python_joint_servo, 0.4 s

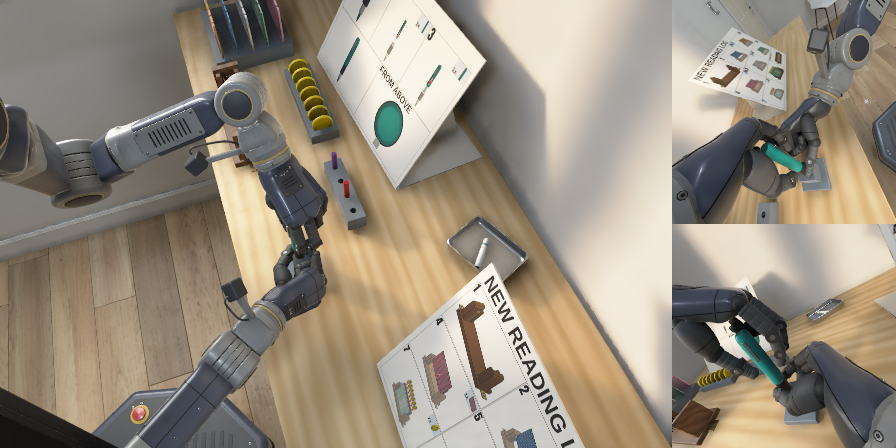R joints -32 17 -28 57 31 2 55, 402 273 849, -7 94 -34, 100 8 0, 0, tips 16 36 124, 16 58 125, 6 45 62, -10 43 56, -22 42 51. L joints 85 29 -72 100 61 -89 -59, 405 269 902, 0 0 -100, -54 84 0, 29, tips 15 -24 124, 24 -69 125, 6 -69 125, -10 -41 63, -22 -40 56. Torso joints 651. Base. Camera 484 -205 1666, -1 54 -84, 100 -7 -6
right.servo_j([-0.554, 0.290, -0.491, 1.003, 0.547, 0.035, 0.954])
right.gripper.move(0.000)
right.move_thumb(0.016, 0.036, 0.124)
right.move_index(0.016, 0.058, 0.125)
right.move_middle(0.006, 0.045, 0.062)
right.move_ring(-0.010, 0.043, 0.056)
right.move_little(-0.022, 0.042, 0.051)
left.servo_j([1.479, 0.502, -1.255, 1.740, 1.067, -1.549, -1.023])
left.gripper.move(0.029)
left.move_thumb(0.015, -0.024, 0.124)
left.move_index(0.024, -0.069, 0.125)
left.move_middle(0.006, -0.069, 0.125)
left.move_ring(-0.010, -0.041, 0.063)
left.move_little(-0.022, -0.040, 0.056)
torso.move(0.651)
base.move(0.000, 0.000, 0.000)

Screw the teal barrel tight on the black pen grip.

right.servo_j([-0.534, 0.284, -0.505, 1.012, 0.546, 0.030, 0.957])
right.move_thumb(0.019, 0.064, 0.111)
right.move_index(0.022, 0.027, 0.108)
right.move_ring(-0.010, 0.043, 0.055)
left.servo_j([1.814, 0.048, -1.391, 1.983, 0.479, -1.497, -0.687])
left.move_thumb(0.015, -0.025, 0.124)
left.move_ring(-0.010, -0.040, 0.066)
left.move_little(-0.021, -0.038, 0.058)
